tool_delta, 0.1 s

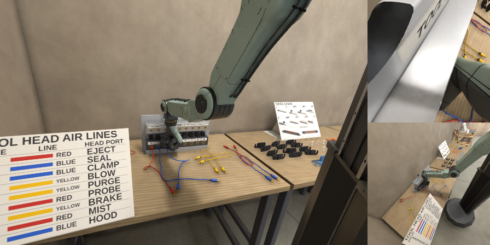R -76 449 831, -51 86 -4, 84 50 20, 0, tips 22 43 128, 25 68 130, 8 54 76, -13 51 68. Base. Camera 491, 2 32 95, 100 -6 0

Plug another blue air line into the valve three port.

R507497500500500500501t503518491i504482489m500499501r500500500 B500500500
